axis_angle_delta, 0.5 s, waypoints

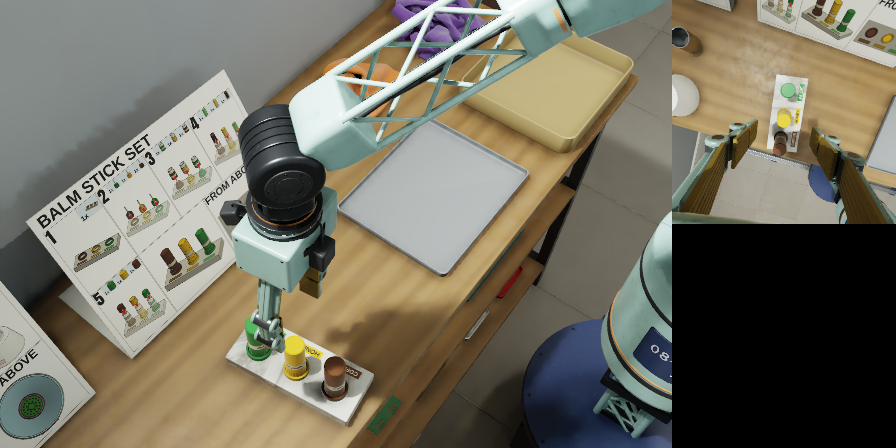R 628 -492 218, 0 0 -100, -99 -15 0, 90. Camera 1027 -110 1194, -47 -35 -81, -61 79 1

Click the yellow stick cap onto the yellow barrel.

position: 0.0 0.0 0.2; rotation: 0.67 0.74 0.00 0.4
